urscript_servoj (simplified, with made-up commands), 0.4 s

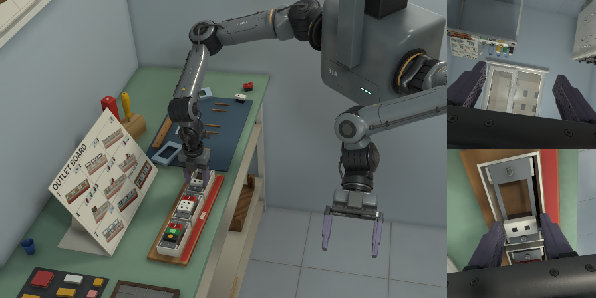R joints 70 52 -97 93 -68 -13 90, 453 -320 68, 0 0 -100, -63 78 0, 52. L joints 143 47 -147 129 -81 -39 -156, 512 431 420, 66 56 -50, -64 77 0, 94. Torso joints 604. Base. Camera 1185 1031 1403, -42 -66 -62, -82 57 -7
right: servoj([1.2207, 0.9139, -1.6888, 1.6274, -1.1815, -0.2325, 1.5752])
right: rq_move(115)
left: servoj([2.4880, 0.8149, -2.5703, 2.2507, -1.4054, -0.6827, -2.7157])
left: rq_move(0)
set_torso([0.604])
set_base([0.000, 0.000, 0.0000])

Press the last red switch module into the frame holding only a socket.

right: servoj([1.2123, 1.1233, -1.6806, 1.8275, -1.1802, -0.2575, 1.5082])
right: rq_move(106)
set_base([0.000, 0.000, -0.0002])
